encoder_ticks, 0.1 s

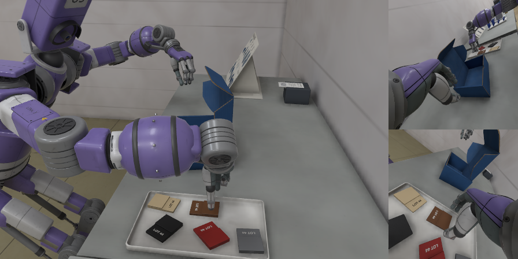R joints 121 49 -78 54 119 -87 -79, 609 -311 837, 1 1 -100, 12 99 1, 58, tips 15 10 124, 24 84 125, 7 84 125, -10 41 66. L joints 103 76 -47 114 110 -56 -18, 512 214 965, 21 -27 -94, -57 75 -34, 26, tips 15 -26 124, 24 -67 125, 6 -67 125, -10 -40 66. Torso joints 261. Base. Camera 579 -956 1300, -2 91 -41, 100 3 1
3423,2605,1165,2658,3403,1063,1151,58,15,10,124,24,84,125,7,84,125,-10,41,66,3225,2913,1509,3345,3294,1411,1843,26,15,-26,124,24,-67,125,6,-67,125,-10,-40,66,261,0,0,2048

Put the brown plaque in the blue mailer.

3415,2605,1166,2661,3402,1068,1147,59,15,10,124,24,84,125,7,83,125,-10,41,65,3225,2913,1509,3345,3294,1411,1843,26,15,-25,124,24,-67,125,6,-68,125,-10,-40,66,261,0,0,2048
